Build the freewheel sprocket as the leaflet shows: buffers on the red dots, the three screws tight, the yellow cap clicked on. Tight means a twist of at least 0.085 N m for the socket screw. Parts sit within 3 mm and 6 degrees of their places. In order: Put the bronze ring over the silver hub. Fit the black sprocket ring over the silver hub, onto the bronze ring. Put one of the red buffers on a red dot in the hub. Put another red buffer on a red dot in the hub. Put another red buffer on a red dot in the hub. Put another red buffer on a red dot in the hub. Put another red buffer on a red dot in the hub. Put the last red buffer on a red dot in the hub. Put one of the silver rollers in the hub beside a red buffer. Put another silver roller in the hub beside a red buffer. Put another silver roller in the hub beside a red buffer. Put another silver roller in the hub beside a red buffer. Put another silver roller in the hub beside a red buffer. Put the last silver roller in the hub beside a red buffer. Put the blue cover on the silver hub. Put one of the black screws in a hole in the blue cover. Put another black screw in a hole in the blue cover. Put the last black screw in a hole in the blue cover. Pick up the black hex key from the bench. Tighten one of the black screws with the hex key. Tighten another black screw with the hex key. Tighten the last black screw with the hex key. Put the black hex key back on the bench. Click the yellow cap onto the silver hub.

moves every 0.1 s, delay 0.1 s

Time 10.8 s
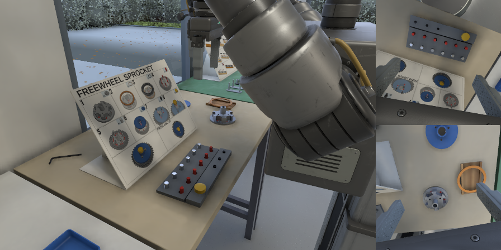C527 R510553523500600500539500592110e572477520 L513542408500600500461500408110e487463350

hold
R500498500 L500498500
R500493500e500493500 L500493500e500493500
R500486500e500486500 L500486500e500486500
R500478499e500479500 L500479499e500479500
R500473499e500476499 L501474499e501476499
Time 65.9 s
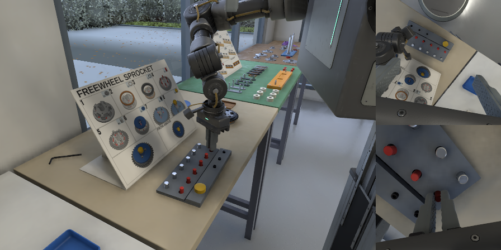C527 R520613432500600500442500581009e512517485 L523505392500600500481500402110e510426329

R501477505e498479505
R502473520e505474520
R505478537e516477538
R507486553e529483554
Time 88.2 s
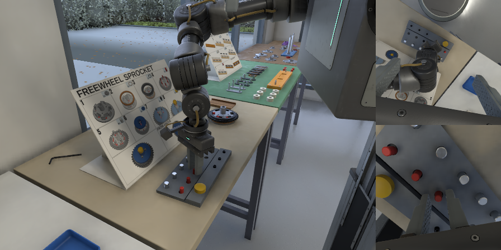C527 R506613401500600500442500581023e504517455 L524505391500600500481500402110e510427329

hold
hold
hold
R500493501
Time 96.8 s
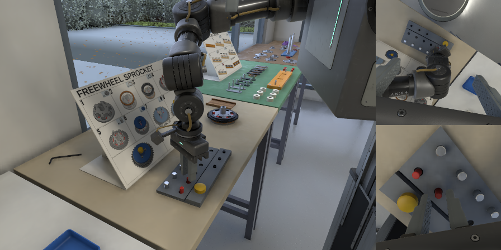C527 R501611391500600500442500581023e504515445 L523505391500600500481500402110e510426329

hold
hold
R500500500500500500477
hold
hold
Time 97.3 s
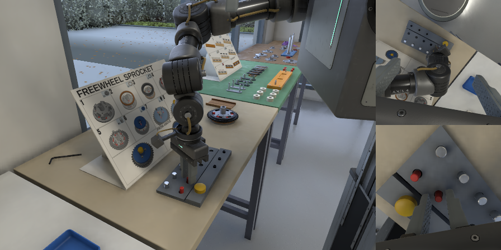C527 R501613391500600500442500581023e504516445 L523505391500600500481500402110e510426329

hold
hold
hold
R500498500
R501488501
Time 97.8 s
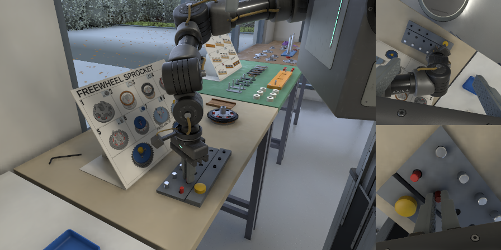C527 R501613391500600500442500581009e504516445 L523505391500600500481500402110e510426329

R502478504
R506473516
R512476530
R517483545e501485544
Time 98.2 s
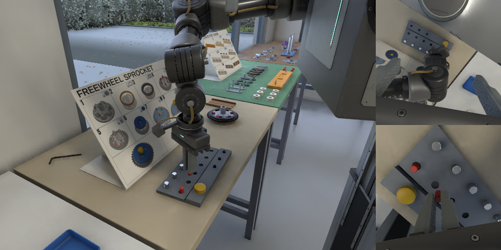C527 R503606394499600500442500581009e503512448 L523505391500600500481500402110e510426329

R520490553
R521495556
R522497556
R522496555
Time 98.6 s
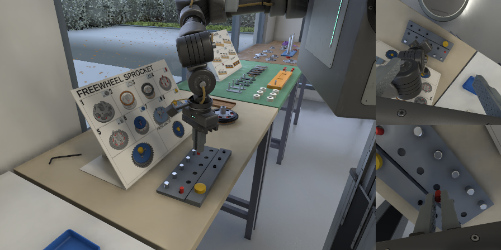C527 R510602414499600499442500581009e505508466 L523505392500600500481500402110e510426329

R522496556e518493552
R522495556
R521495556
R522495556
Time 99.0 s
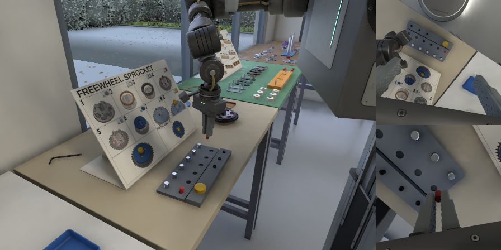C527 R517600433499600500442500581009e511505487 L523505391500600500481500402110e510426329

R521496556
R522496556
R522496556e547491554
R522495556
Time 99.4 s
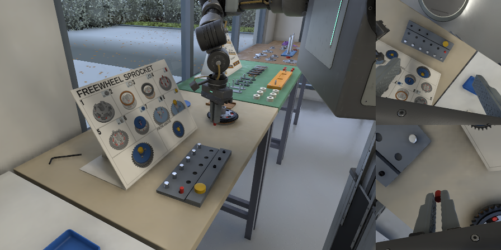C527 R525599454500600500442500581009e525504509 L523505392500600500481500402110e510426329

R521495556
R521495555
R522496555
R522496556
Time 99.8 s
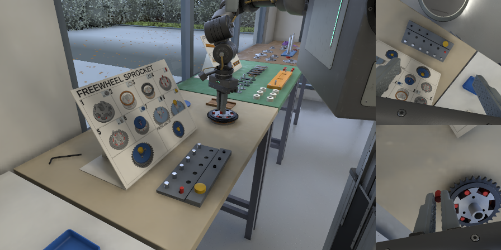C527 R534597478500600500442500581009e547501528 L523505392500600500481500402110e510426329

R521496555
R520496552e565494520
R518500546
R513511533
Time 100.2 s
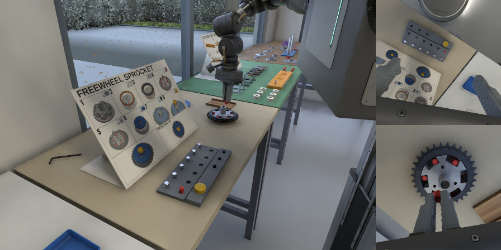C527 R542595499500600500442500581009e574499540 L524505392500600500481500402110e510426329

R507523519
R502527508
R500523502
R500513500
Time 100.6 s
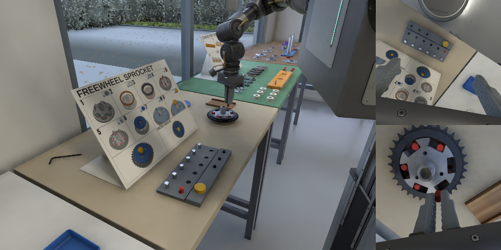C527 R544602506500600500442500581009e582501542 L524505392500600500481500402110e510426329

hold
R500500500
hold
hold
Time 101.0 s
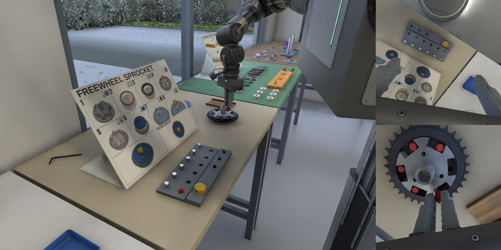C527 R544605506500600500442500581009e581503541 L524505392500600500481500402110e510426329

R500505499
R500509499
R500513500
R500512500
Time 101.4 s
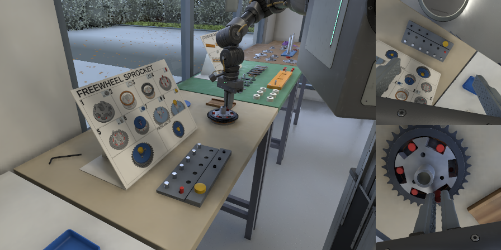C527 R544608506500600500442500581009e581504541 L523505392500600500481500402110e510426329

R500508500
hold
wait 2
R501499499500500500510
R501500500500500500508
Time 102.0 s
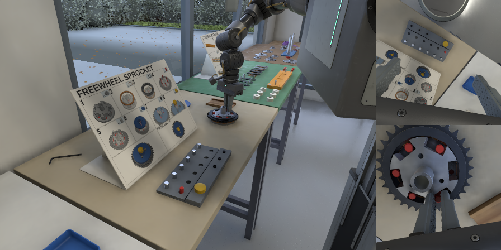C527 R544610506500600500442500581009e580505541 L523505392500600500481500402110e510426329

R500500500
hold
R500498499
R500487499
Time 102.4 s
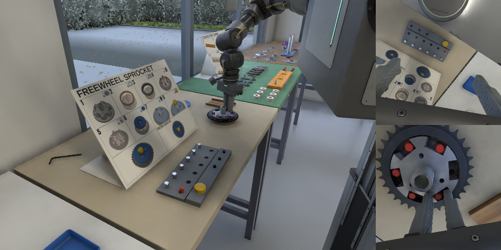C527 R544610506500600500442500581017e580505541 L524505392500600500481500402110e510426329

R499476498
R495469489e495485500
R491472477500500500506e480487497
R485482460
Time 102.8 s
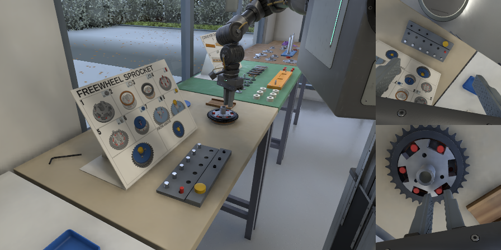C527 R544603504499600500442500582017e581502541 L524505392500600500481500402110e510426329

R480494449
R477501442
R476502442
R478502441e427504460
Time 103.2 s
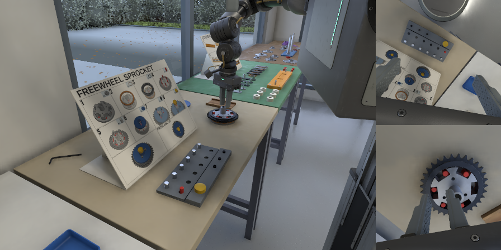C527 R537599487499600500442500581023e561501536 L524505392500600500481500402110e510426329

R478502441500500500500
R478502442
R477501442
R477502442
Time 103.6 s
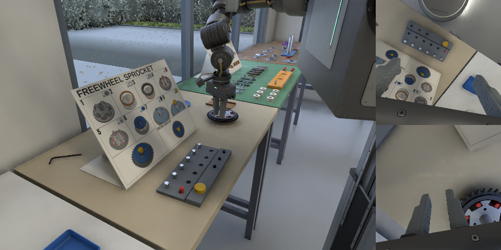C527 R529600465500600500442500581023e534503519 L524505392500600500481500402110e510426329

R478502441
R478502442e460502441
R478502442
R477502442
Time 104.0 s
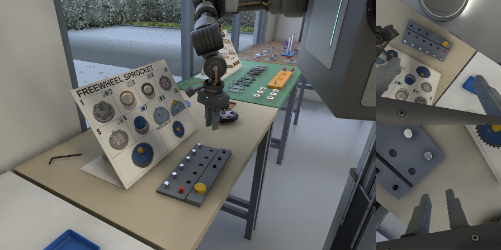C527 R521601446500600500442500581023e516505497 L523505392500600500481500402110e510426329

R477502442
R477501442
R478502442
R477502442e487500442
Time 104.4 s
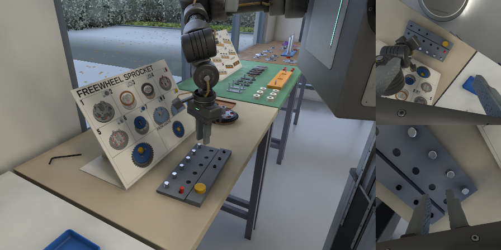C527 R512601421500600500442500581023e507507475 L523505391500600500481500402110e510426329

R478502443e491501443
R477501442e494500442
R479502443
R480504449
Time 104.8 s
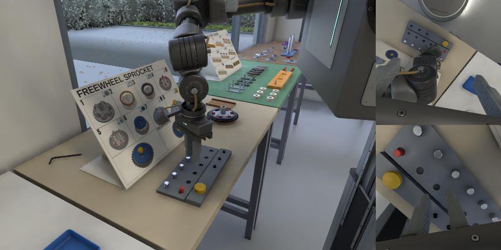C527 R503602398500600501442500581023e503508453 L523505391500600500481500402110e510426329

R484507458
R489513473
R495517487
R498513497
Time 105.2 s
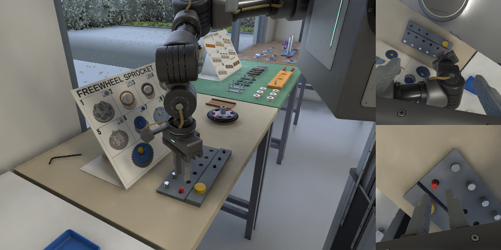C527 R497605382500600500442500581023e504510436 L523505391500600500481500402110e510426329

hold
hold
hold
R500500500
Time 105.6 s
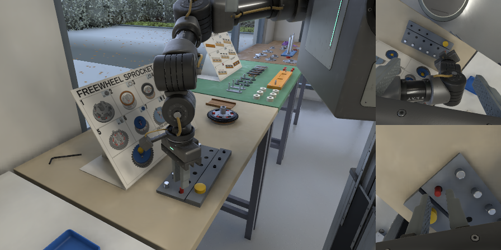C527 R496608381500600500442500581023e504513435 L523505392500600500481500402110e510427329

R501503500
R502508500
R502512500
R501512500
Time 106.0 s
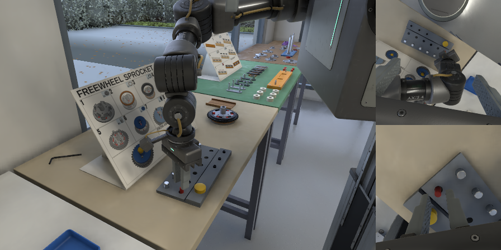C527 R497609381500600500442500581023e504514434 L523505391500600500481500402110e510427329

R501509500
hold
R500501500
hold
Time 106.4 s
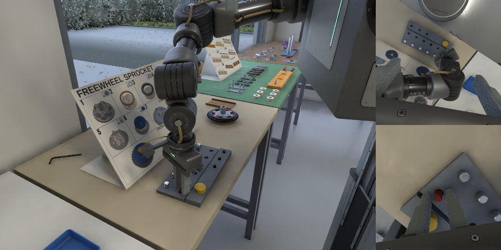C527 R497613381500600500442500581023e505516434 L523505391500600500481500402110e510427329

R500500500500500500477
R500500500
hold
hold
hold
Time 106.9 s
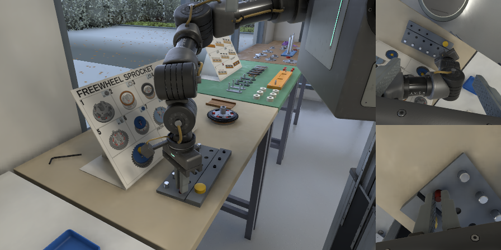C527 R497613381500600500442500581010e505516434 L523505392500600500481500402110e510427329

hold
R500493501
R500481501
R503473511e495479514
R509474527e494479529
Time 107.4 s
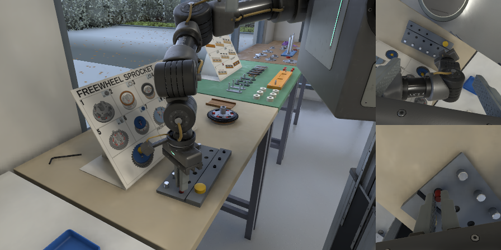C527 R497612381500600500442500581009e505514435 L523505391500600500481500402110e510427329

R514482545e495483545
R517489555
R518493560
R519496561
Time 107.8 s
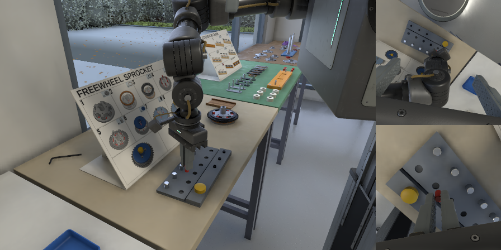C527 R501603395499600500442500581009e503508449 L524505391500600500481500402110e510426329

R519496561
R519496560
R519495561e517491560
R519496561e521491558
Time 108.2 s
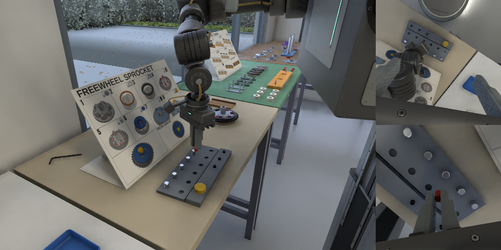C527 R507601415499600500442500581009e506507473 L523505392500600500481500402110e510426329

R519496562e526492558
R519496561e531494560
R519495561e536492559
R519495560e541492558
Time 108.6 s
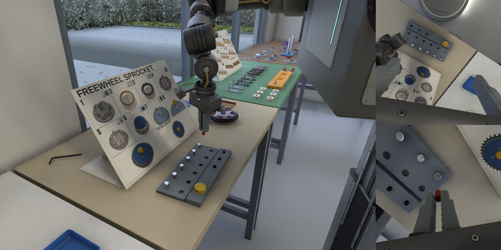C527 R515599441500600500442500581009e515503496 L523505392500600500481500402110e510426329

R519495561e546491554
R519496561
R519496561
R519496561
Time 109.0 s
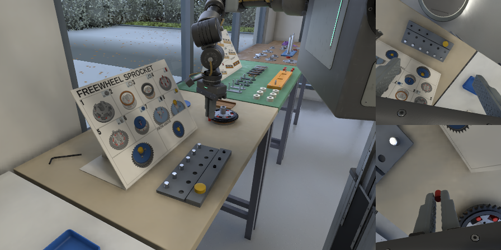C527 R522597464500600500442500581009e532500517 L523505392500600500481500402110e510427329

R519495560
R519495561e565493535
R518496559e562493528
R517497556
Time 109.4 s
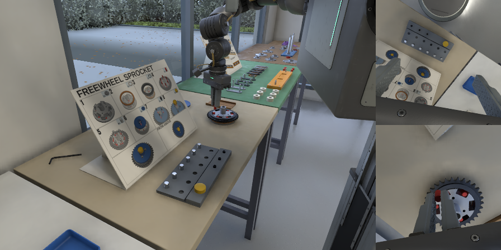C527 R529596488500600500442500581009e556498534 L523505392500600500481500402110e510426329

R514504546
R510516532
R505525517
R502527507
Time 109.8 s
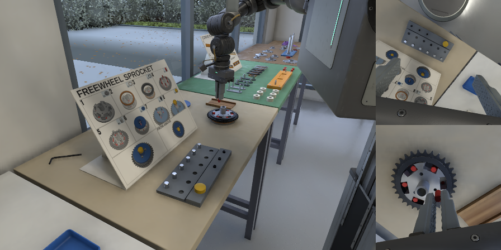C527 R534596504500600500442500581009e575499540 L524505392500600500481500402110e510426329

R500520501
hold
hold
hold
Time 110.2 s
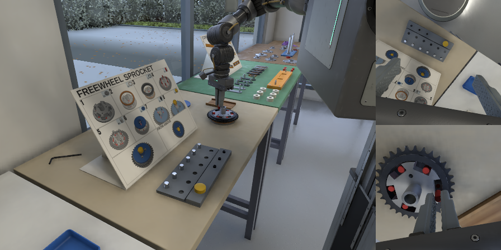C527 R535605507500600500442500581009e574502540 L523505392500600500481500402110e510426329

hold
R499505500
R499510500
R500513499
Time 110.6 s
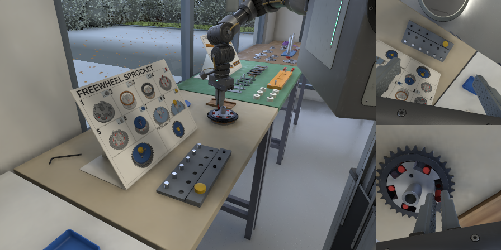C527 R535605507500600500442500581009e574502540 L524505392500600500481500402110e510426329

R500512499
R500508500
hold
hold
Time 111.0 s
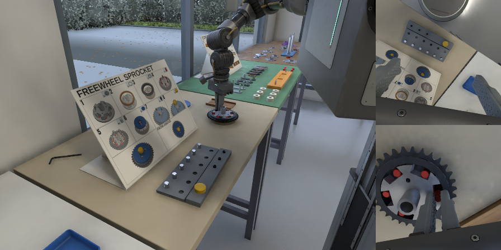C527 R535610507500600500442500581009e572505539 L523505392500600500481500402110e510426329

hold
R500500499500500500510
R500500499500500500508
hold
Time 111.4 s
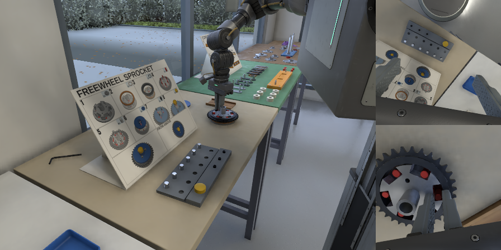C527 R535610507500600500442500581019e572505539 L523505392500600500481500402110e510426329

hold
R500493500
R500481500e504488502
R498471493
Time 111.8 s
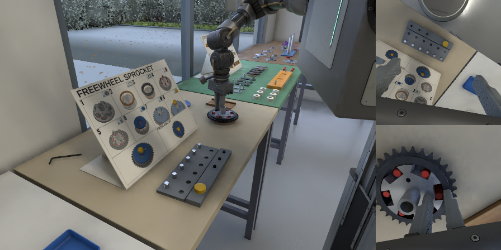C527 R535609507500600500442500581017e572504539 L523505392500600500481500402110e510426329

R494469482
R488477466500500500506
R482489452
R479499443
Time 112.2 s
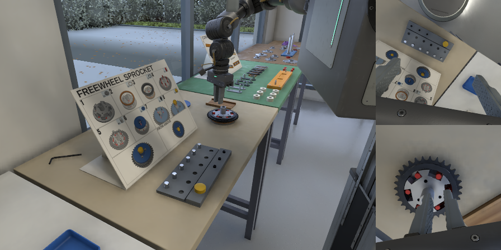C527 R532599499499600500442499581021e570499539 L524505392500600500481500402110e510426329

R478503439e433504468
R478502439e434503463
R480502439e437504458
R480502439e442506455
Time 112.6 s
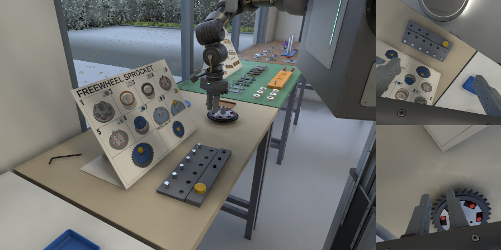C527 R525600479500600500442500581023e546501528 L523505392500600500481500402110e510426329

R480502440e446506450
R478502440
R478502440
R480505445
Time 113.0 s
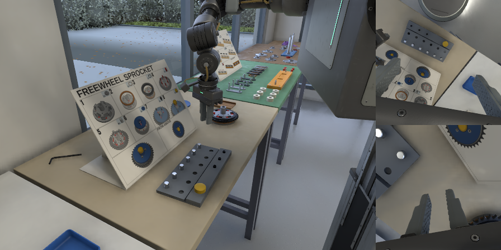C527 R516600453500600500442500581023e525503509 L524505392500600500481500402110e510426329

R484510454
R489515468500500500500
R495519483
R498517494
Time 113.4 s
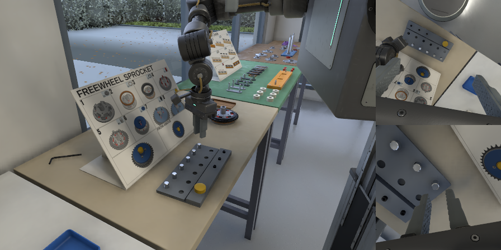C527 R510605437500600501442500581023e514507492 L523505391500600500481500402110e510426329

hold
R500503500
hold
hold
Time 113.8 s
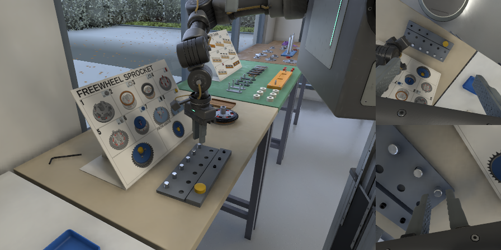C527 R510608437500600500442500581023e513511490 L523505392500600500481500402110e510426329

R500505500e500502499
R500510500e500505498
R501513500e500507498
R501511500
